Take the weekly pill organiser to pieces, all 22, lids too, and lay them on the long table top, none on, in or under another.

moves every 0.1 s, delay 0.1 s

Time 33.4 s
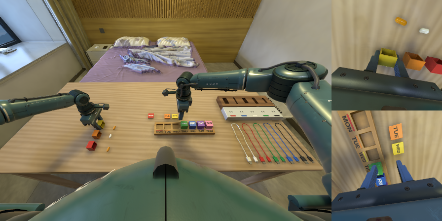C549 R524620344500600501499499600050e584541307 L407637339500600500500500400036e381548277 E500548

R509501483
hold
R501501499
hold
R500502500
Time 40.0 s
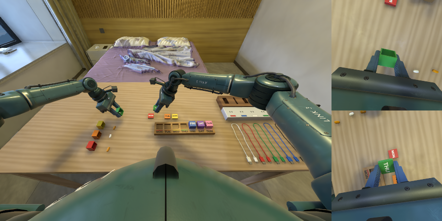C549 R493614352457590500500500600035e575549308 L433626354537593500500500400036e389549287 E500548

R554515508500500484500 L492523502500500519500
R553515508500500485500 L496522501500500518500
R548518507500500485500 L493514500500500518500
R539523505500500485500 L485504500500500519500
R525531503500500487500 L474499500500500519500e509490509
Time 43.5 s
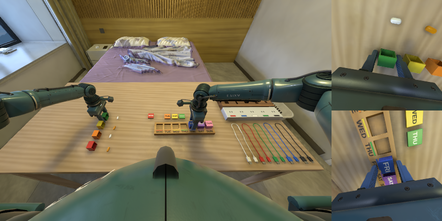C549 R540627337500600500499500600050e598543300 L407638354500600500500500400045e391550289 E500548

hold
R500500500500500500460
R500500500500500500464
hold
L500498500
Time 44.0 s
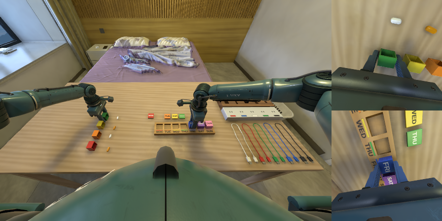C549 R540627337500600500499500600035e598543300 L407638355500600500500500400045e391550289 E500548

R500498500 L500489500e498490500
R500494500 L501478499500500499510
R500487500 L508469496500500494500
R498480498500500501500 L516465491500500488500
R485474491500500506500 L526473485500500485500
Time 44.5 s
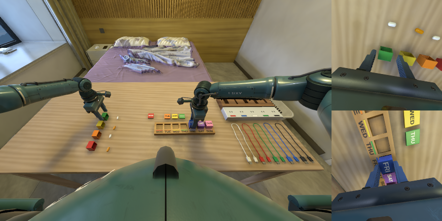C549 R540623337500600500499500600035e598541300 L409628353506600500500500400055e388545287 E500548

R473473483499500512500 L534485479500500486500
R469482481499501516500 L539493476499501487500
R468492481500501518500e511504493 L542494474499500488500
R466498480500500519500 L543493473500500489500e492499489
R462498477499500518500 L543493473500500489500e493496490
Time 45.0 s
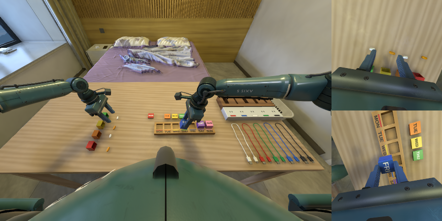C549 R525614328474597500499500600035e603539297 L429620341530595500500500400055e381543278 E500548

R461498476499500518500 L543493473500500489500
R461498476500500518500 L543493473499500488500
R462497476500501519500 L543493473499500488500
R462497476500501519500 L543493473500500489500
R464497478500500517500 L542492473500500489500
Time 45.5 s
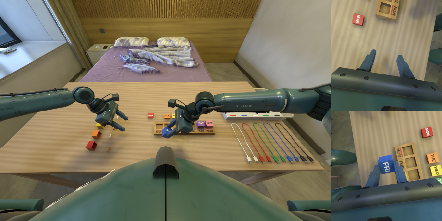C549 R503613315443582500500500600035e605547295 L453616326550587500500500400055e378544274 E500548

R468497480500500515500 L542492474500500489500
R481498487500500509500 L542493473500500489500
L542492474500500489500e504505505
R499500500500500501500 L538493476500500489500e505502507
L531494480500501491500e505503507
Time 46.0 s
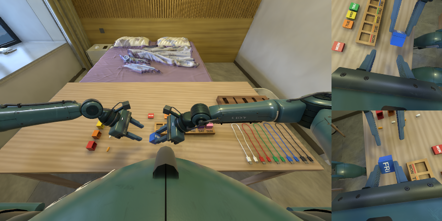C549 R492612308429571500500500600035e603555295 L476612312566575501501500400055e379547274 E500548

L517496489e502504503
L505499496500500498500e501503500
hold
L500500500
L502502501
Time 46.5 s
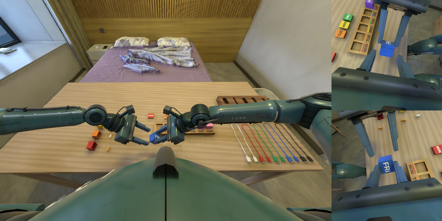C549 R492612308429571500500500600035e603555295 L483611308571570500500500400055e380548276 E500548

L511511501
L520521501
L518519501
L511511500
L505505500
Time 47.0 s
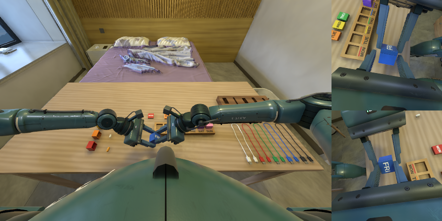C549 R492612308429571500500500600035e603555295 L490618308571570500500500400055e385552282 E500548

hold
hold
L500500500500500500460
L500499500500500500460
L500500500500500500460
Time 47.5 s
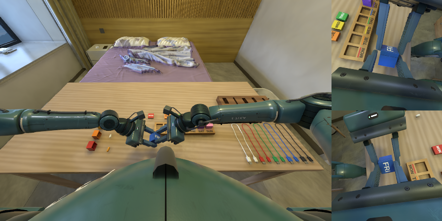C549 R492612308429571500500500600035e603555295 L490619308571570500500500400044e386553283 E500548

L500500500500500500461
hold
hold
R501499499
R505495500
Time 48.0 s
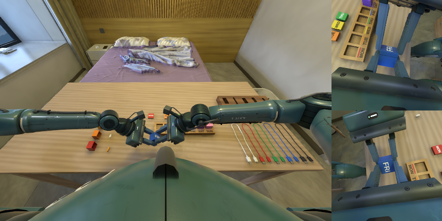C549 R492612308429571500500500600035e603555295 L490619308571570500500500400036e386553283 E500548

R512491500499500499500 L497501500500500502500
R526489500500500492500 L486505500500500508500
R537491503500500486500 L475509500500500515500
R536500517500499484500 L470511500500500518500
R530509532500499486500e498485504 L470512500500500519500e501486504
